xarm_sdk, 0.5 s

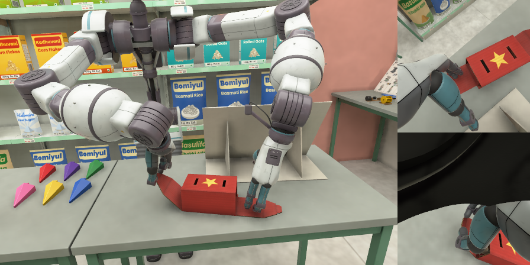R 619 74 83, -6 -15 -99, -95 30 1, 16, tips 25 32 134, 26 82 136, 9 56 79. L 662 360 65, -60 -7 -79, -77 32 56, 119, tips 21 14 152, 30 -130 154, 6 -130 154. Base. Camera 1286 174 463, -94 4 -34, 7 100 -6
right.set_servo_cartesian([619.2, 73.5, 82.8, 179.2, -9.4, -107.5])
right.set_gripper_position(116)
right.move_thumb(24.9, 32.3, 133.6)
right.move_index(25.6, 82.1, 135.6)
right.move_middle(8.6, 55.6, 78.7)
left.set_servo_cartesian([662.1, 359.7, 64.9, 145.0, -14.3, -102.5])
left.set_gripper_position(850)
left.move_thumb(21.4, 13.7, 151.9)
left.move_index(29.9, -129.6, 153.6)
left.move_middle(5.8, -129.9, 154.4)
base.move(0.0, 0.0, 0.0)

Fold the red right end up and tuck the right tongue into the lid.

right.set_servo_cartesian([625.9, 95.8, 96.5, 179.4, -15.4, -107.6])
right.set_gripper_position(6)
right.move_thumb(24.5, 39.7, 130.3)
right.move_index(26.9, 72.9, 131.9)
right.move_middle(8.7, 54.9, 79.3)
left.set_servo_cartesian([658.8, 360.0, 57.6, 143.1, -14.9, -102.4])
left.move_thumb(21.3, 13.5, 151.9)
left.move_middle(6.0, -141.4, 153.3)
base.move(0.0, 0.1, 0.0)
